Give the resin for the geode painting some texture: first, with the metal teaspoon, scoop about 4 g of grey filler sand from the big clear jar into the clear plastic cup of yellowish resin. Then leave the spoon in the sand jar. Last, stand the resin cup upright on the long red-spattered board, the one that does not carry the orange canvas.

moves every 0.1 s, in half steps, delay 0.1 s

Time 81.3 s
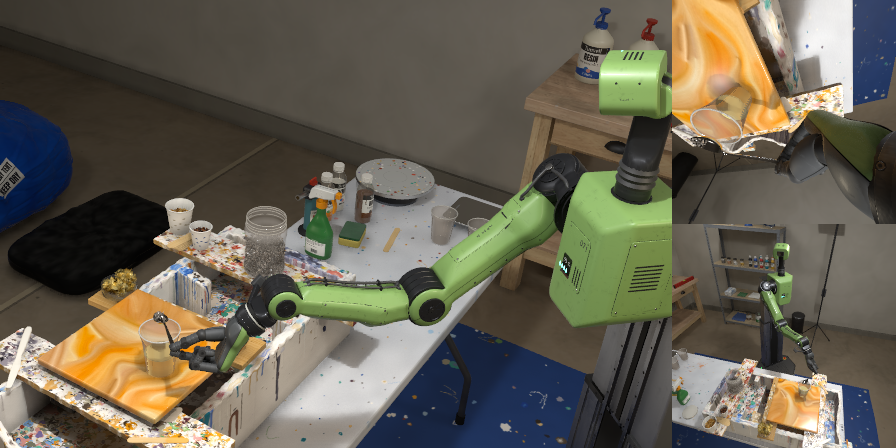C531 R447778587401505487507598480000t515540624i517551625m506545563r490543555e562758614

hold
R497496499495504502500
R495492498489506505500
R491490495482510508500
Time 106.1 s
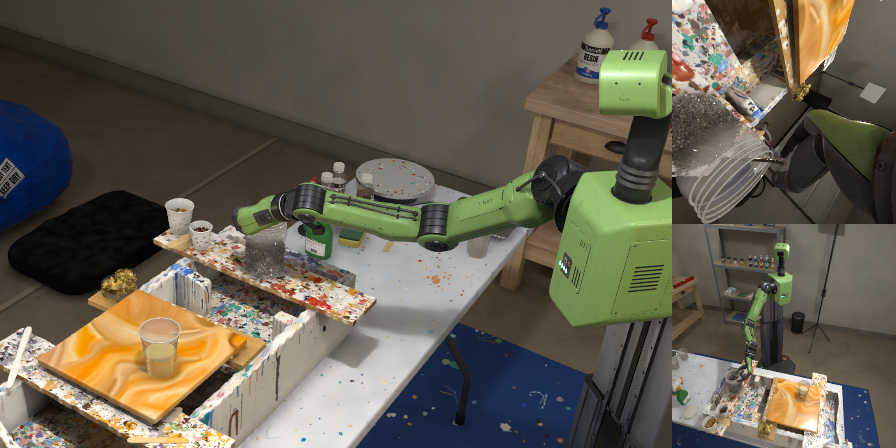C531 R470777712467531589419540457013t515527624i515567626m506543574r490540566e576756677

R506486484493506508500t500485500i500514500
R507478477485510511500t500478500i500521500
R505470472481512515500t501475500i500525500
R501470464477512517500t501478499i500521499
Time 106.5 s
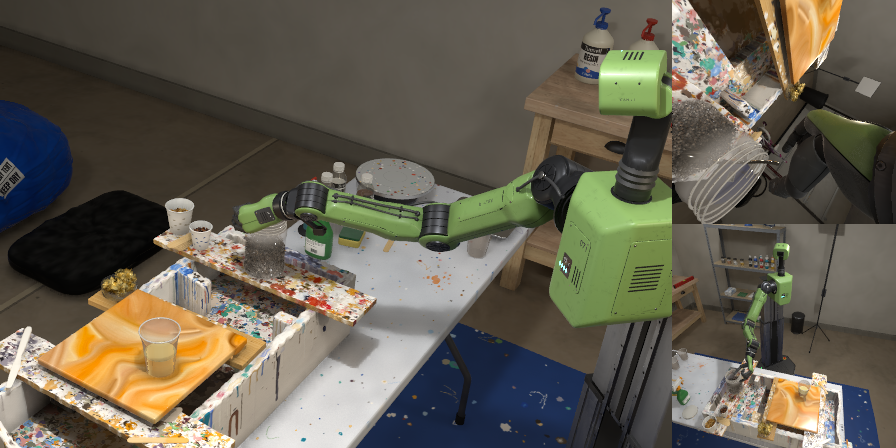C531 R471775709469535588416533457034t515513625i515581626m506543574r490540566e577757678

R499474459475512518500t500483498i500516497
R496480458473512519500i500508498
R492482458472512520500
R489486457470510520500
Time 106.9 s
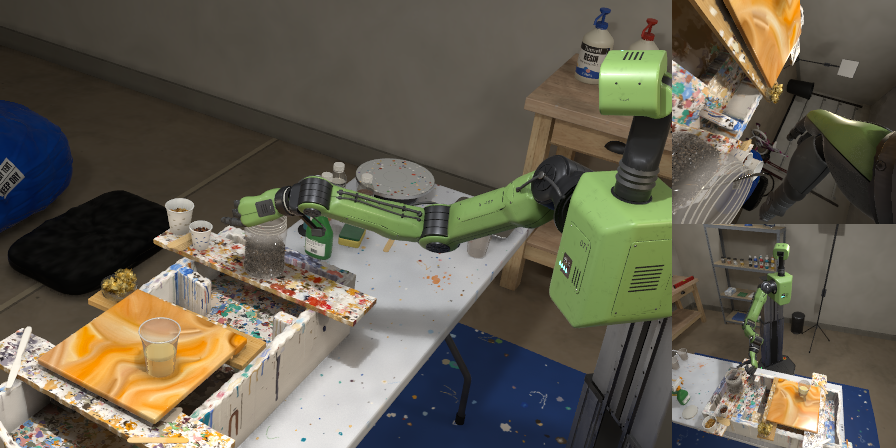C531 R471770701471547583409514460070t515489623i515605624m506543574r490540566e576757677

R487490457470510520500
R485492458469510519500
R484492459469510519500
R484492459469508519500
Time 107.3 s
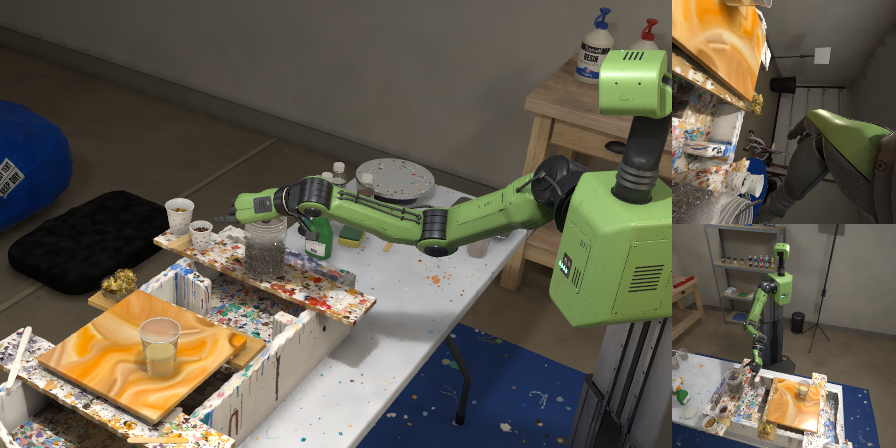C531 R468768692469561573406493467071t515488623i515605624m506543574r490540566e575758674

R484492459469508519500
R484494459468508517500
R482494460468508517500
R482496460468508517500
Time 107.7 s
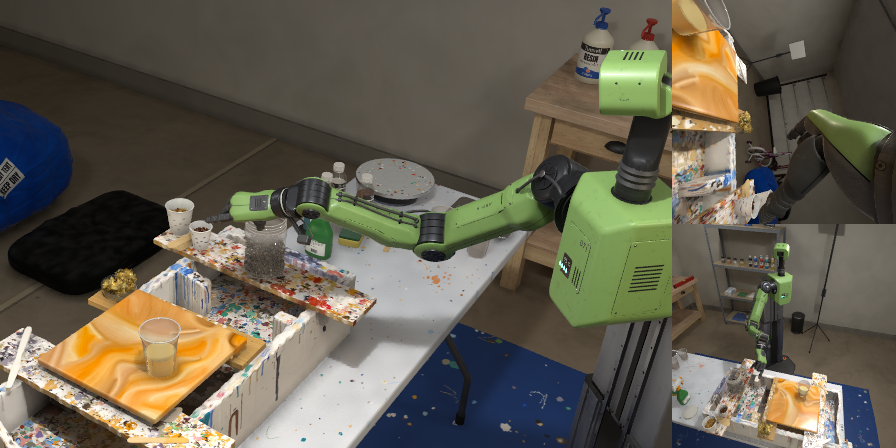C531 R465766683465573559406474477071t515488623i515605624m506543574r490540566e573759671

R483496462467508515500
R484498461467508515500
R484498459467508515500
R482500460466508513500
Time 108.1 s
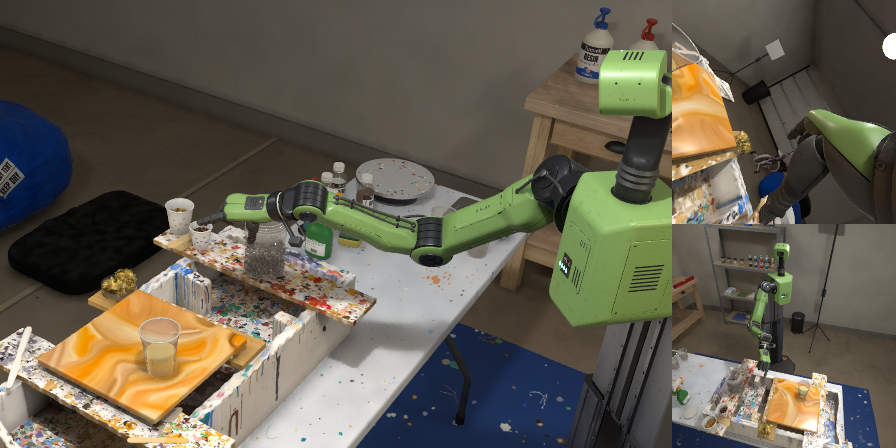C531 R460766673459582540410458493071t515488623i515605624m506543574r490540566e571760666

R482500460466508511500
R484502461466508511500
R484502461466508511500
R484506461465508510500
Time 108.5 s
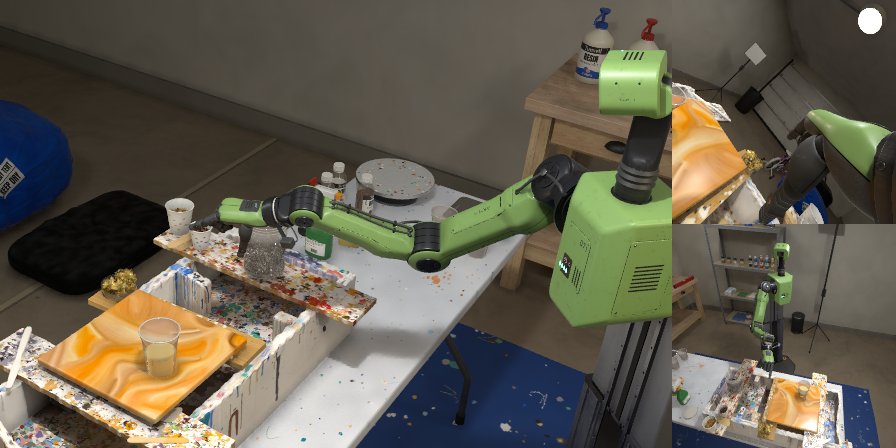C531 R457766665454586524413451508071t515488623i515605624m506543574r490540566e570761662

R484506461465508510500
R486508460465508510500
R486508460464508508500
R486508460464508508500
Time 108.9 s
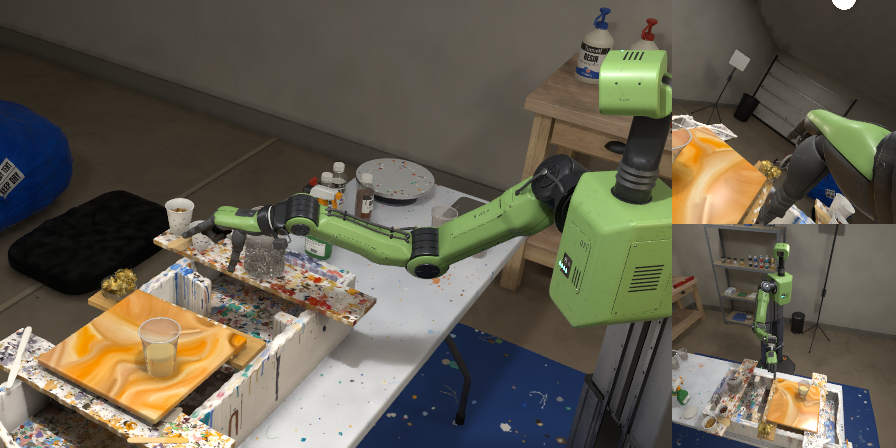C531 R453768655449586502418450528071t515488623i515605624m506543574r490540566e568762657

R486510460463508506500
R486512460465508505500
R486514460465508505500
R488514459464508503500
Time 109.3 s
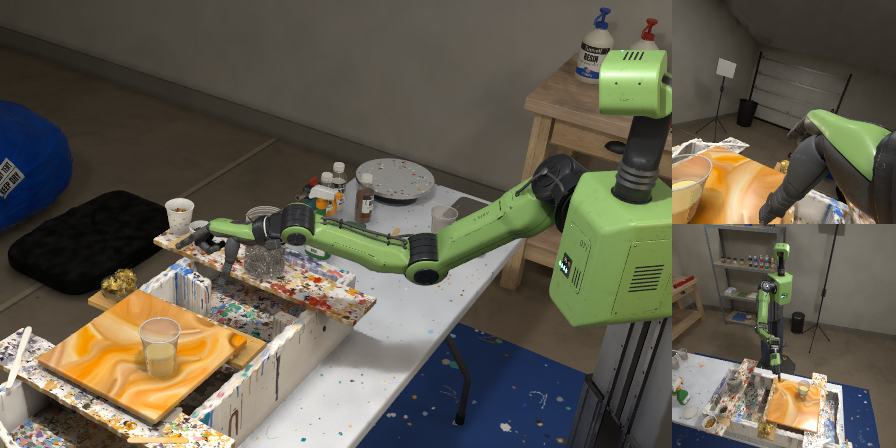C531 R451770647445582485421456544071t515488623i515605624m506543574r490540566e567762653

R488514459464510503500
R489514461464510503500
R491516460464510503500
R491516460463510501500
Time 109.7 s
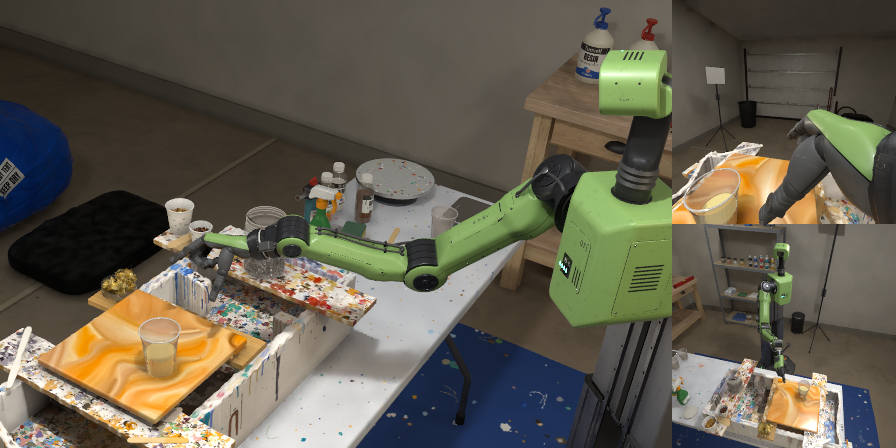C531 R448773636442573465426470560071t515488623i515605624m506543574r490540566e566763647

R490518458463510501500
R490518458465510501500
R492518459467508500500
R494512468471508500500
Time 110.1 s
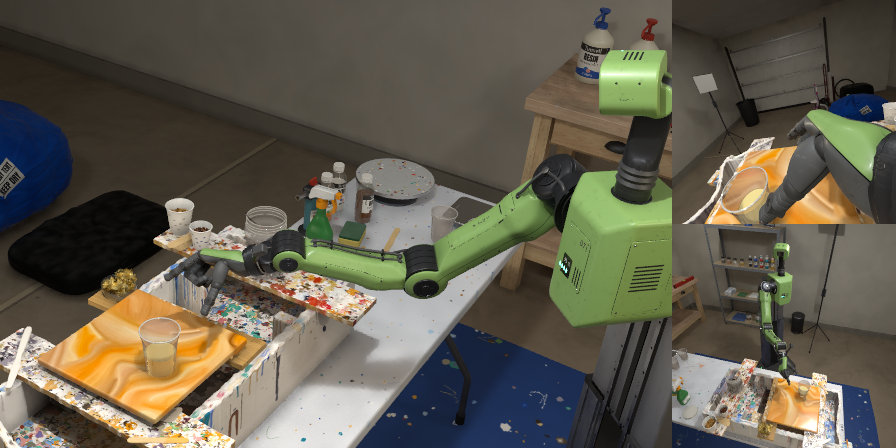C531 R446776628439563452430486570071t515488623i515605624m506543574r490540566e565763643

R497508475479506498500
R499504487489504501500
hold
R500502500500500500500
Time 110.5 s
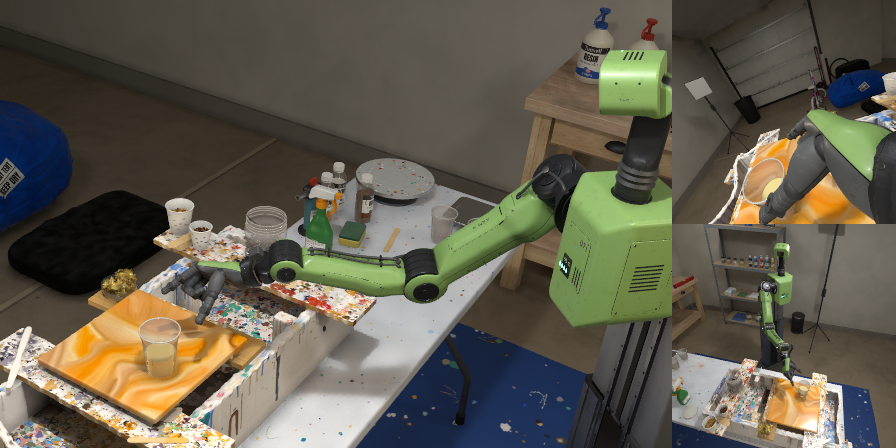C531 R445777623437555445433498574071t515488623i515605624m506543574r490540566e565763639

hold
hold
Ri501500500m500500504r500499501
Ri503500500m499503520r500498513
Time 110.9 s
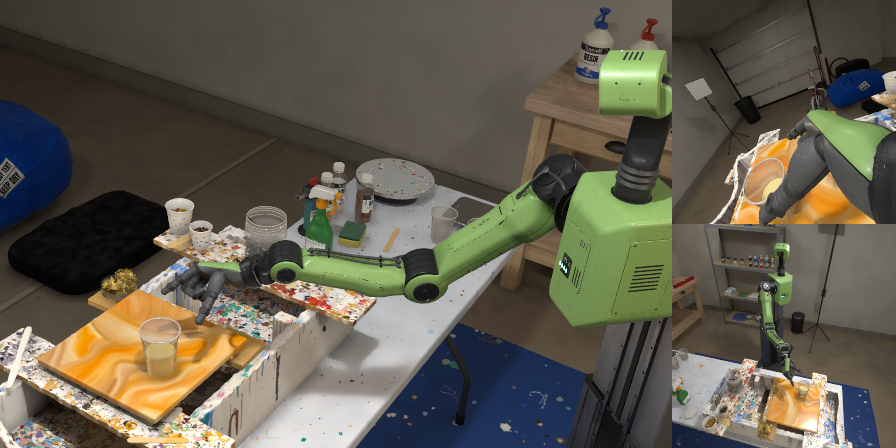C531 R445778623437555445433498574071t515488623i515605624m506543574r490540566e565763639

Ri505501500m498524541r499507537
Ri505501500m498555543r497544552
Rm499552527r498561540
Rm500537507r499550515
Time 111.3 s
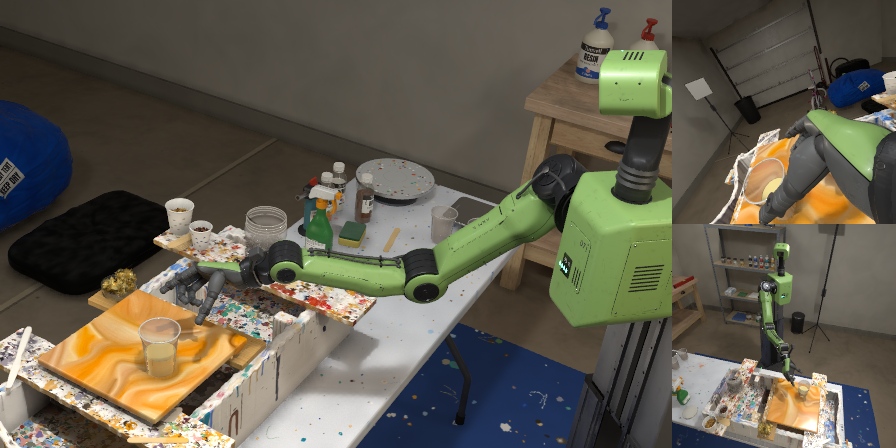C531 R445778623437555445433498574091t515488623i521606624m504581623r488564617e565763639

Rm500516500r500528499
Rr500512498
hold
hold
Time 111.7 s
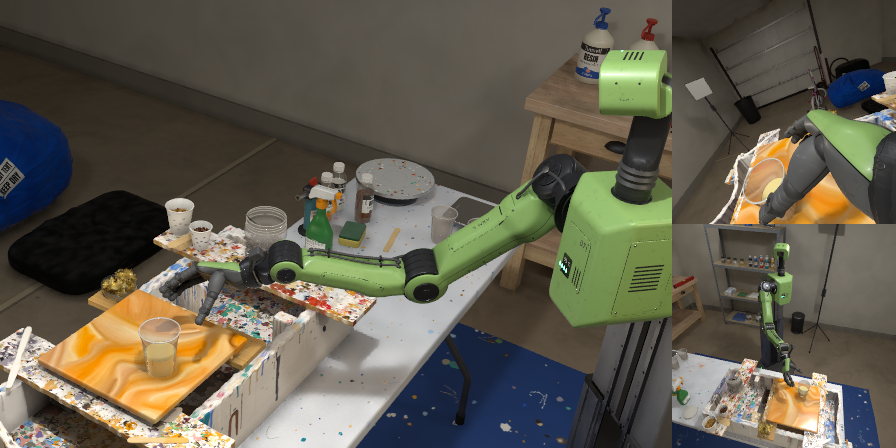C531 R445778623437555445433498574096t515488623i521606624m504606625r487606622e565763639

Rr500501500
hold
hold
hold
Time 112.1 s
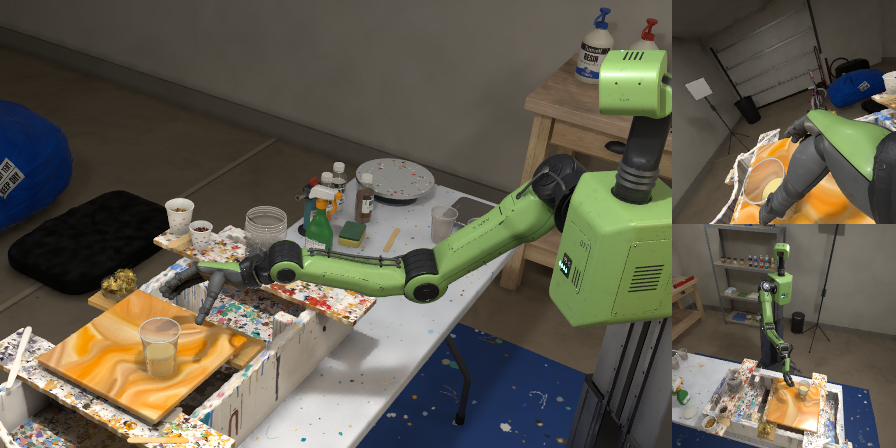C531 R445778623437555445433498574096t515488623i521606624m504606625r487607622e565763639

hold
hold
hold
hold
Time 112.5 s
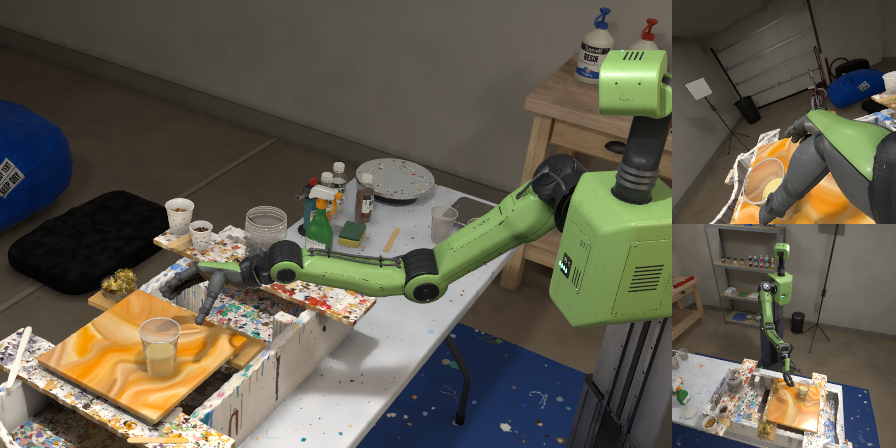C531 R445778623437555445433498574096t515488623i521606624m504606625r487607622e565763639

hold
hold
hold
hold
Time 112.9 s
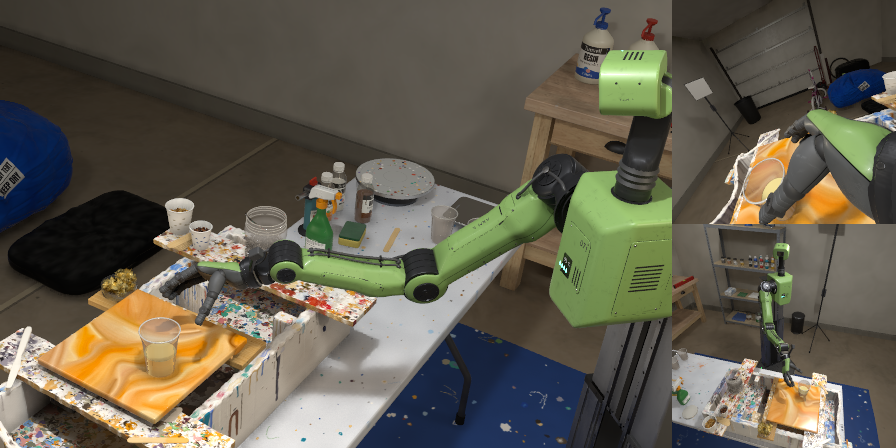C531 R445778623437555445433498574096t515488623i521606624m504606625r487607622e565763639

hold
hold
hold
hold
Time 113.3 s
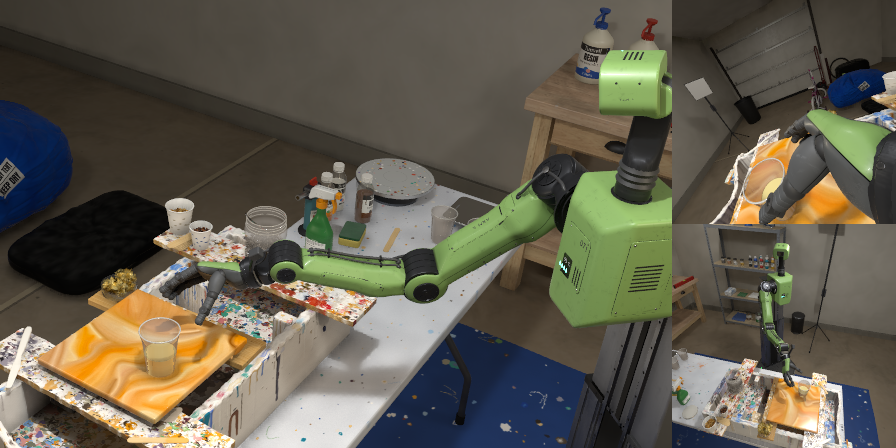C531 R445778623437555445433498574096t515488623i521606624m504606625r487607622e565763639

hold
hold
hold
hold
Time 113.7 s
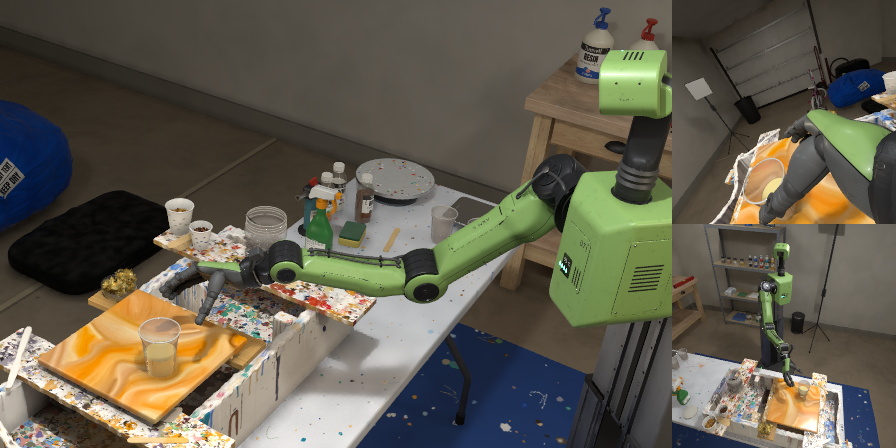C531 R445778623437555445433498574096t515488623i521606624m504606625r487607622e565763639

hold
hold
hold
hold
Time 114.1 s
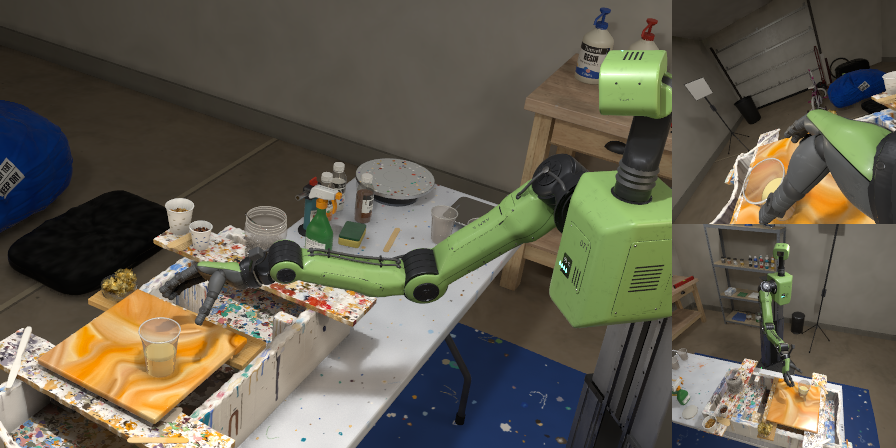C531 R445778623437555445433498574096t515488623i521606624m504606625r487607622e565763639

hold
hold
hold
hold
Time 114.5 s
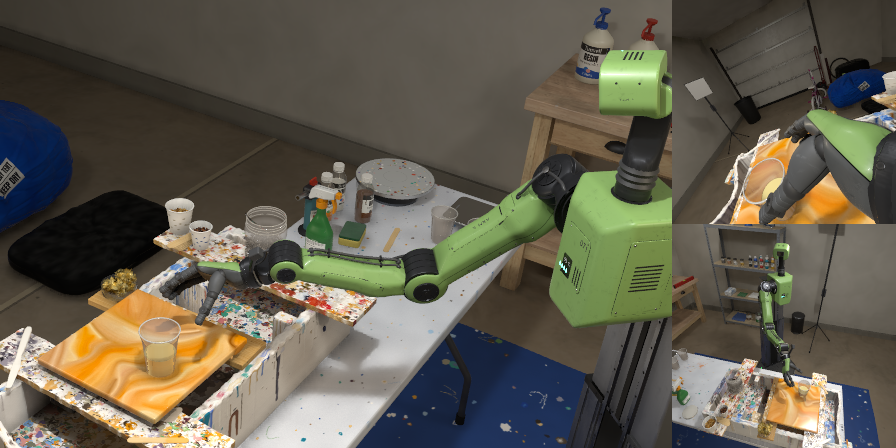C531 R445778623437555445433498574096t515488623i521606624m504606625r487607622e565763639

hold
hold
hold
hold
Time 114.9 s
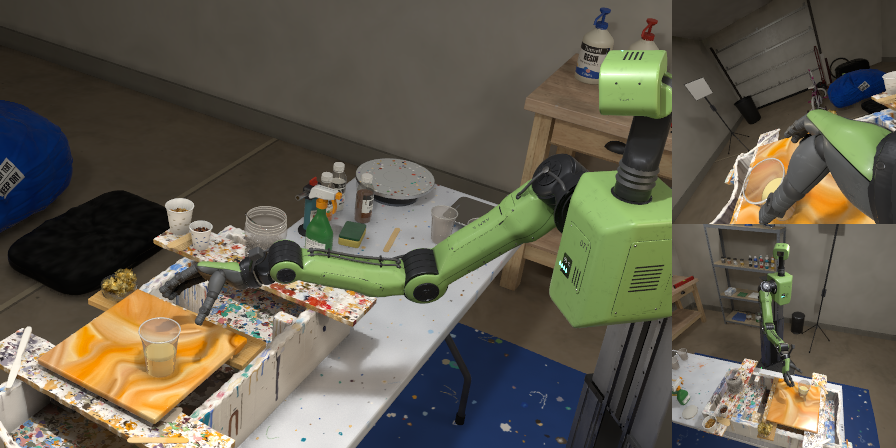C531 R445778623437555445433498574096t515488623i521606624m504606625r487607622e565763639

hold
hold
hold
hold
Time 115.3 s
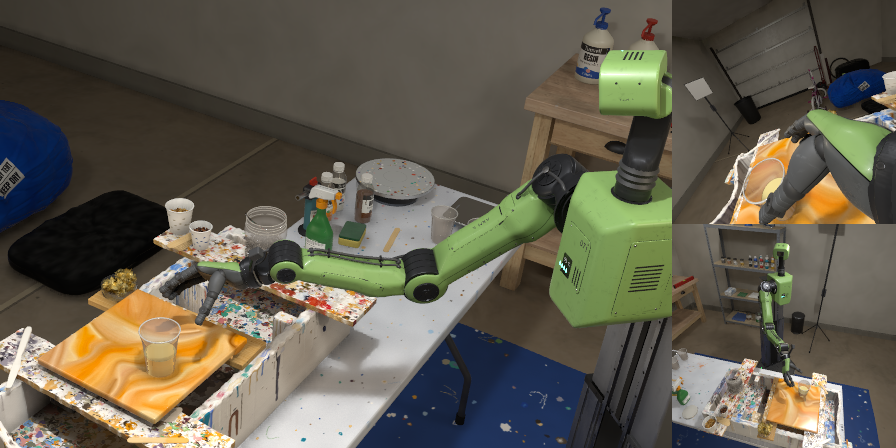C531 R445778623437555445433498574096t515488623i521606624m504606625r487607622e565763639

hold
hold
hold
hold
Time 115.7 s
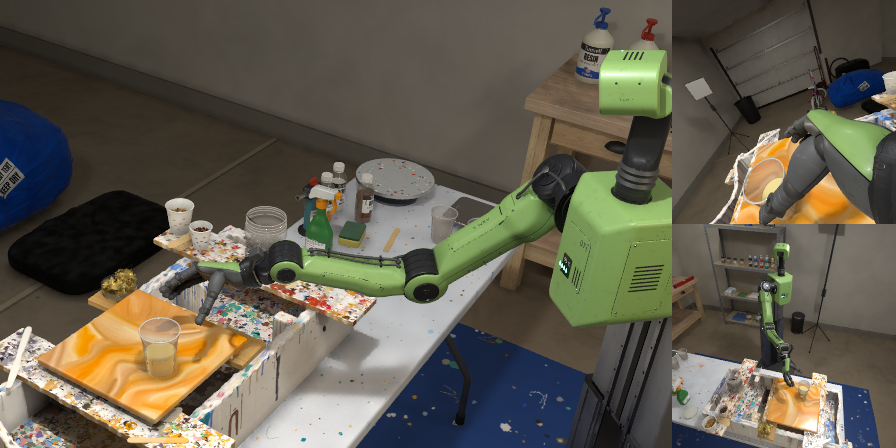C531 R445778623437555445433498574096t515488623i521606624m504606625r487607622e565763639

hold
hold
hold
hold
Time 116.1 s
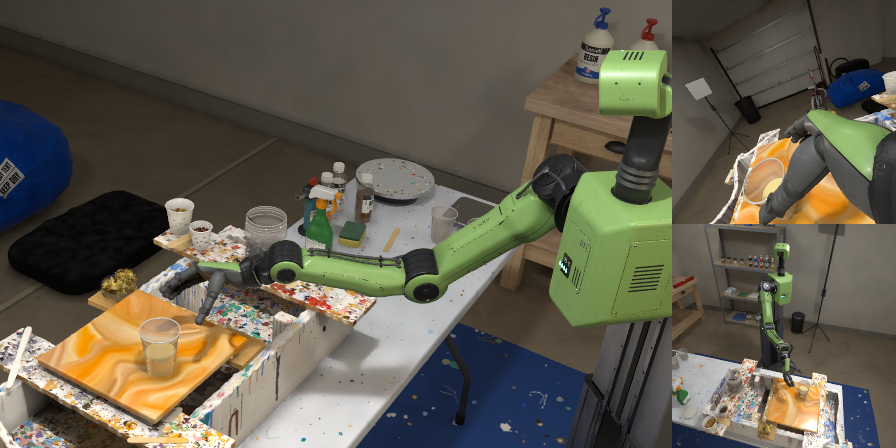C531 R445778623437555445433498574096t515488623i521606624m504606625r487607622e565763639

hold
hold
hold
hold
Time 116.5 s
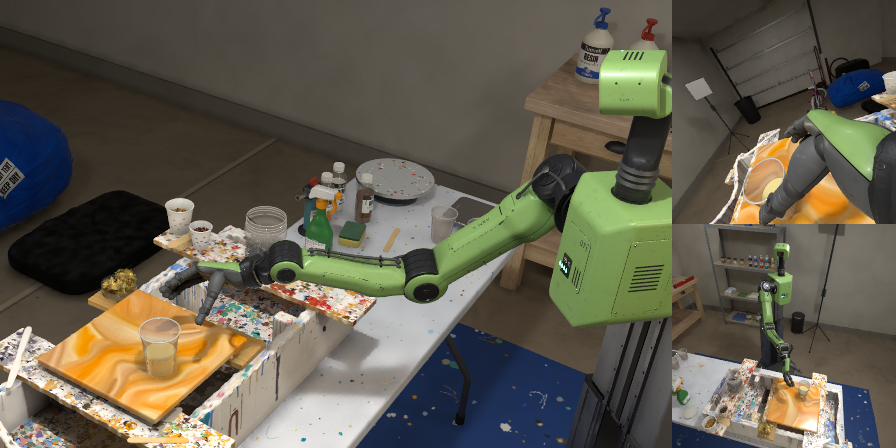C531 R445778623437555445433498574096t515488623i521606624m504606625r487607622e565763639

hold
hold
hold
hold
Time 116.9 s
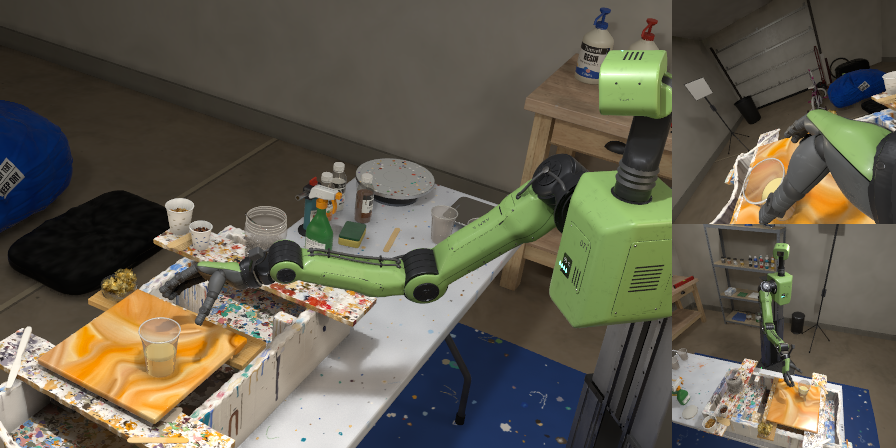C531 R445778623437555445433498574096t515488623i521606624m504606625r487607622e565763639

hold
hold
hold
hold
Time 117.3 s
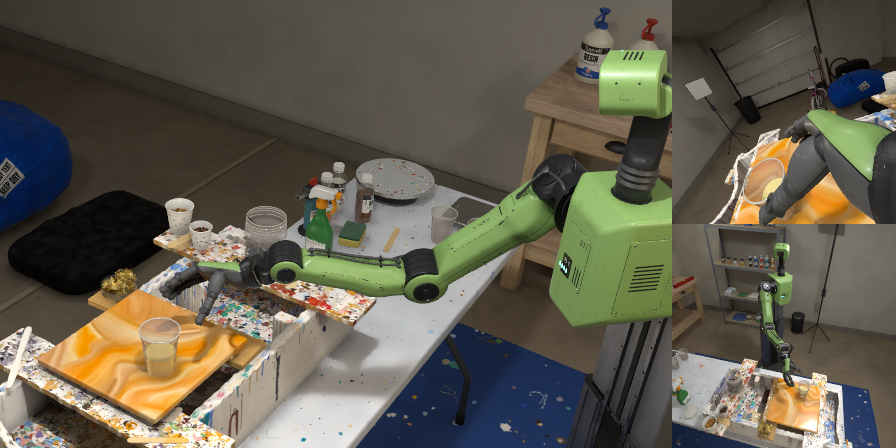C531 R445778623437555445433498574096t515488623i521606624m504606625r487607622e565763639

hold
hold
hold
hold
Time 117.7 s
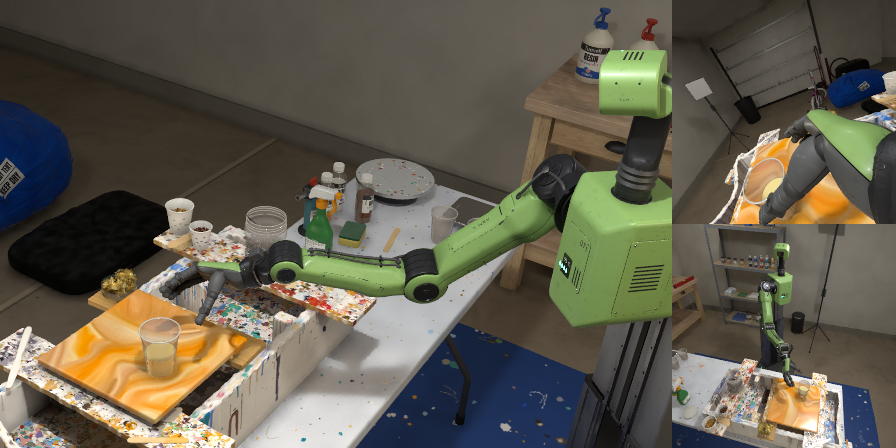C531 R445778623437555445433498574096t515488623i521606624m504606625r487607622e565763639

hold
hold
hold
hold
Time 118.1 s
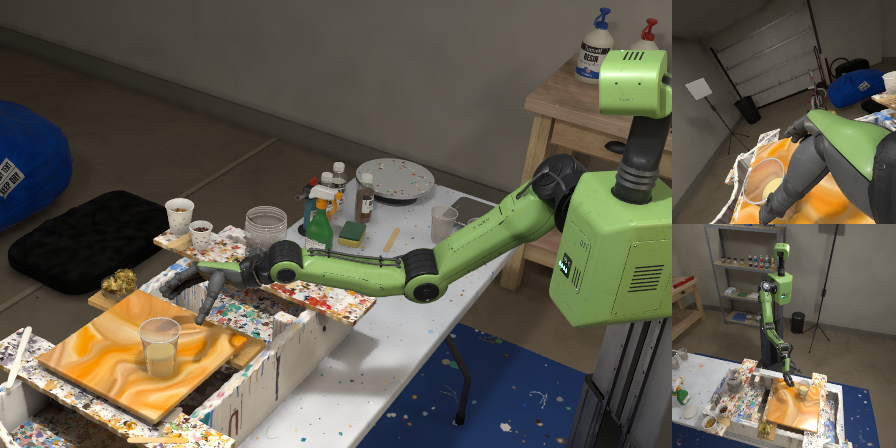C531 R445778623437555445433498574096t515488623i521606624m504606625r487607622e565763639

hold
hold
hold
hold
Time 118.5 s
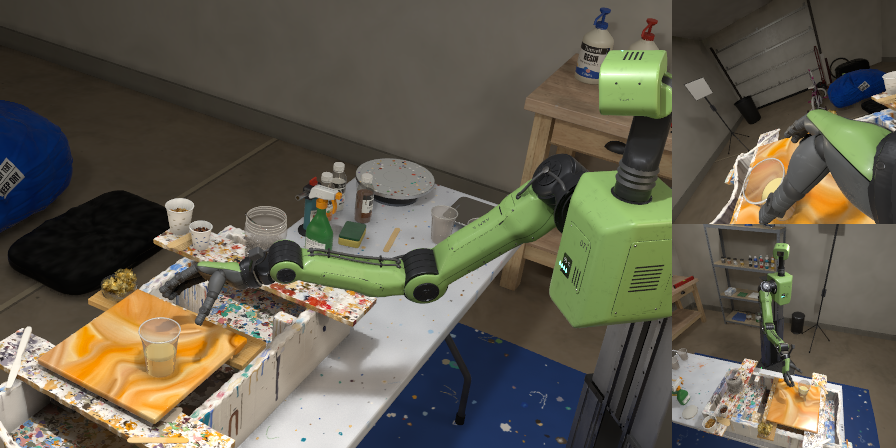C531 R445778623437555445433498574096t515488623i521606624m504606625r487607622e565763639

hold
hold
hold
hold
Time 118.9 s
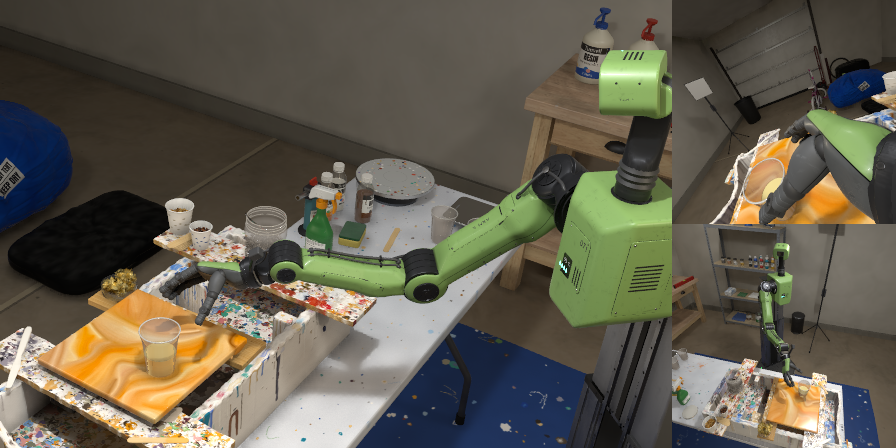C531 R445778623437555445433498574096t515488623i521606624m504606625r487607622e565763639

hold
hold
hold
hold
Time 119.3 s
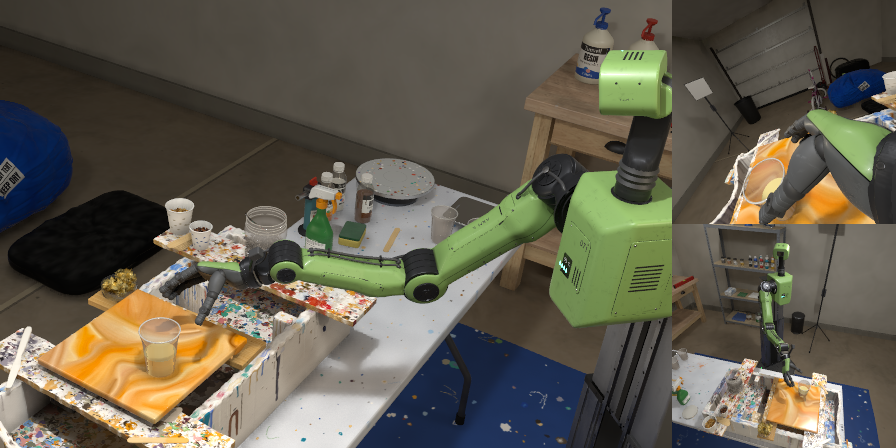C531 R445778623437555445433498574096t515488623i521606624m504606625r487607622e565763639

hold
hold
hold
hold
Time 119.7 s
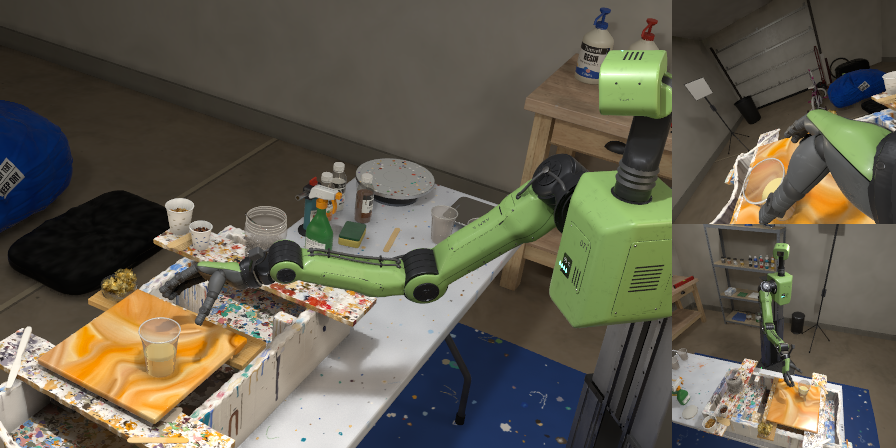C531 R445778623437555445433498574096t515488623i521606624m504606625r487607622e565763639

hold
hold
hold
hold
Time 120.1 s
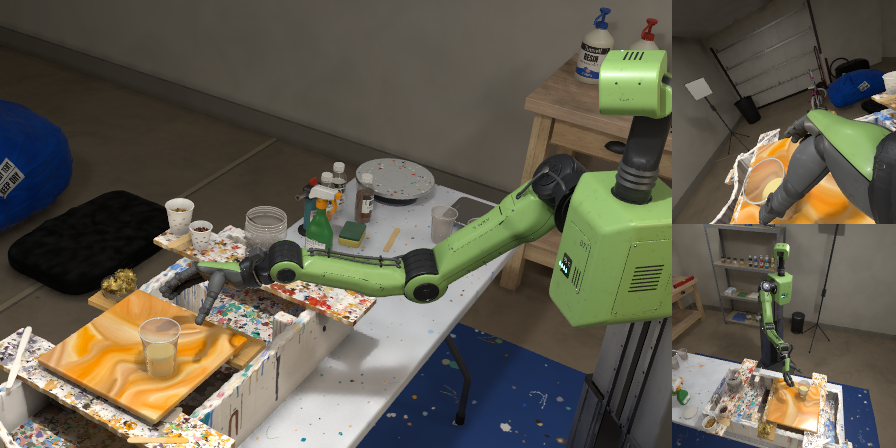C531 R445778623437555445433498574096t515488623i521606624m504606625r487607622e565763639

hold
hold
hold
hold
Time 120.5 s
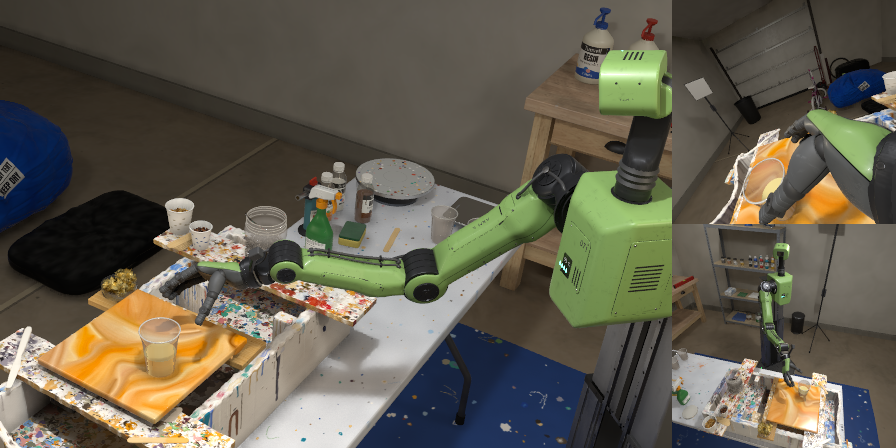C531 R445778623437555445433498574096t515488623i521606624m504606625r487607622e565763639

hold
hold
hold
hold
